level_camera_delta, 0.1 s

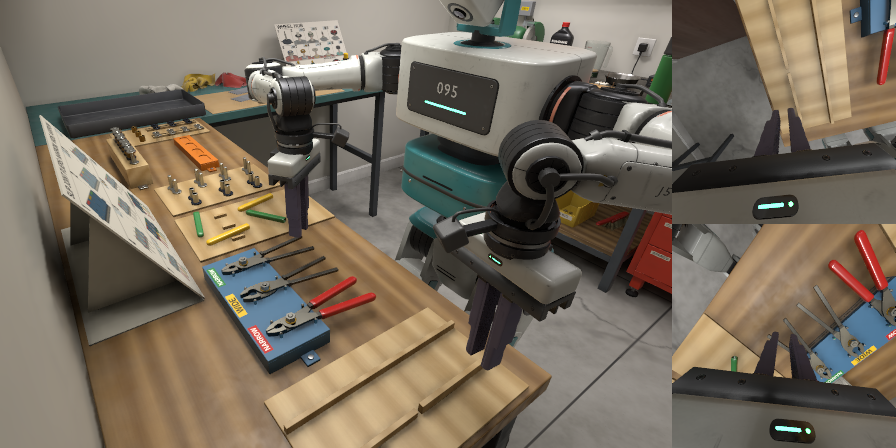R -73 441 700, 0 100 0, -34 -1 -94, 21. L 189 408 357, 0 100 0, -47 0 88, 15. Base. Camera 521, 0 53 85, 100 -1 0

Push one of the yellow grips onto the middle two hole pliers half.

R477500532501537499500 L500500500500500500500 B500500500
